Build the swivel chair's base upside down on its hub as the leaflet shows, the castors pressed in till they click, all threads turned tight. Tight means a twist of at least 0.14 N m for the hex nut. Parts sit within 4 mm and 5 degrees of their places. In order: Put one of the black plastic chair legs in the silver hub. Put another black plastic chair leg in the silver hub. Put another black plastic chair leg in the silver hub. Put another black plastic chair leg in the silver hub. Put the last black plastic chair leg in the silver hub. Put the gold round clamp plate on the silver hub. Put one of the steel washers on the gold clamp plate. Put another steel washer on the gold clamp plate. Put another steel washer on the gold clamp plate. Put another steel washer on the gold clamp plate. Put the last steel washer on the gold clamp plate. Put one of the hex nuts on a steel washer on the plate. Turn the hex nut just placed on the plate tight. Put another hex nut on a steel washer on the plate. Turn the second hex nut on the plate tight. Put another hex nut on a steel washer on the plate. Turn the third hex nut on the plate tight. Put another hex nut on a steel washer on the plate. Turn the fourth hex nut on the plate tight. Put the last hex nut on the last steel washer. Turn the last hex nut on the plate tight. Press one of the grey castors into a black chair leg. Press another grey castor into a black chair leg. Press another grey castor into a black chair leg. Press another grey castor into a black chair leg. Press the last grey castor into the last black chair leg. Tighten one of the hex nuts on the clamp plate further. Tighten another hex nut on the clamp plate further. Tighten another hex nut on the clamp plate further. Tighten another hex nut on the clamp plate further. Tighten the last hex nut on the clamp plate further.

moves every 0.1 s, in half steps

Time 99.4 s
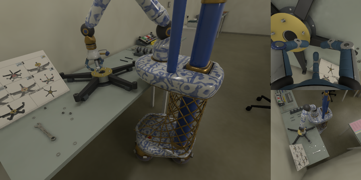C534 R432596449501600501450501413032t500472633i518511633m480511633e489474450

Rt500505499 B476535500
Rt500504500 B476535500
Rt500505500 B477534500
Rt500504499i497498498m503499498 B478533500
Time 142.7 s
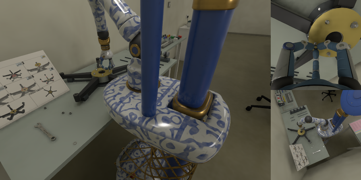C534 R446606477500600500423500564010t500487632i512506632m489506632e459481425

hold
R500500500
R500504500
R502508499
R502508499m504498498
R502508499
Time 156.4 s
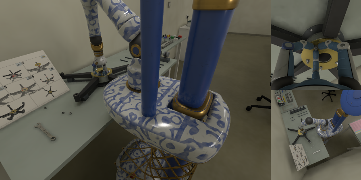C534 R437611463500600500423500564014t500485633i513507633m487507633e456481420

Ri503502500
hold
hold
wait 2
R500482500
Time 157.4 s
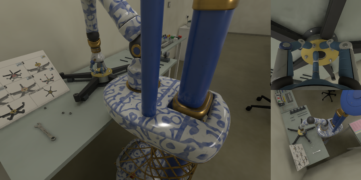C534 R434602457500600501415500553023t500480632i517510633m483510633e458475413

R453488413499444498500
R450500408499442498500e488492455
R449504407499442498500
R449506407500444500500
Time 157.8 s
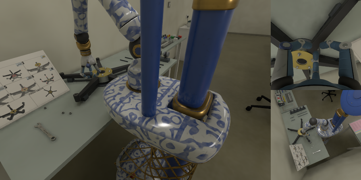C534 R424601438500600500401500514023t500480632i517510633m483510633e457472404

R448510409498444501500
R449510407498444501500
R449510407500444500500
R449510407500442500500
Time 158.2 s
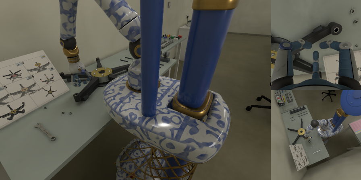C534 R414603421500600500402500478023t500480632i517510633m483510633e454473396

R450512408499442498500
R450514408497444500500
R450518408498444501500
R449524411500444500500
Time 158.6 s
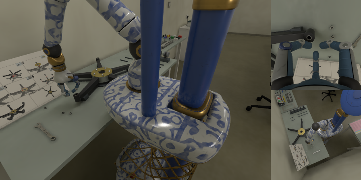C534 R402607399501600500423501436023t500480632i517510633m483510633e448477390

R453530416500444500500
R464542435498454501500
R477550457500464503500e466540483
R489546481500480503500e472534488
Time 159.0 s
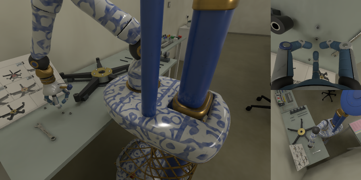C534 R395614386501600500447501415023t500480632i517510633m483510633e441485385

R498534494
R501518502
hold
hold
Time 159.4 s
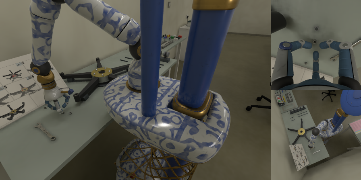C534 R394620385500600500452500412023t500480632i517510633m483510633e438488384

hold
R498500501
R498502501
R501514504500494500500
R503528508500490500500
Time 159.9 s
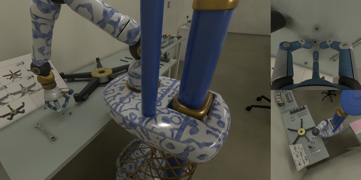C534 R394621385500600500453500412023t500480632i517510633m483510633e437489384

R502532506
R501530502
R502526499
R500522500
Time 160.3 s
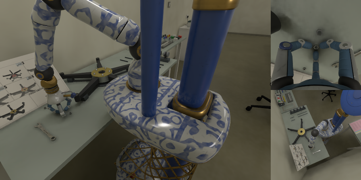C534 R394627386500600500455500410023t500480632i517510633m483510633e434493385

R500514500
R500508500t500503501i498499501m502499501
R500504500t500505501i497498501m504498501
R500502500i497498501
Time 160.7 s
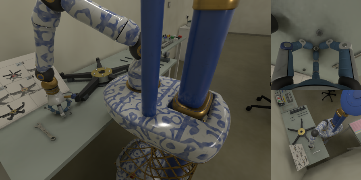C534 R394628386500600500455500411019t500483632i515509632m484509632e434494385

R500502500t500504501i496498501m504498501
Rt500504500i496498500m504498500
R500500500t500504500i496498500m504498500
Rt500499500i500500501m500499500
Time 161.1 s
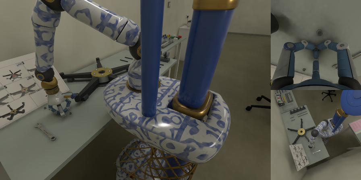C534 R394628386500600500455500411010t500488633i512507632m488507633e434494385

Rt500501499i498499498m503498498
Rt500503497i495497496m505497496
hold
hold
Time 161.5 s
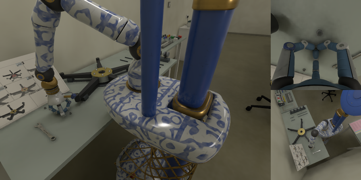C534 R394628386500600500455500411009t500488632i511506631m489506632e434494385

R500500500
hold
R500502500t500503499
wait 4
R500482500500498500500
R501462504500496500500
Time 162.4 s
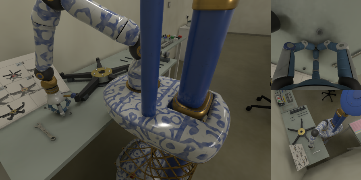C534 R394626386500600500456500410008t500488632i511506631m489506631e435493385

R498448528500486500500
R496444557499476498500
R494450585500472497500
R493460598502468499500
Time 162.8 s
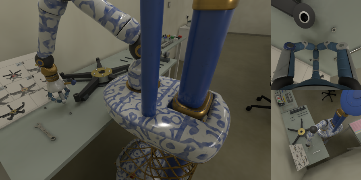C534 R393616396500600500469500405008t500488632i511506631m489506631e440486394

R493470605500466500500
R493474608500466500500
R497476610500468500500
R502476606500468500500
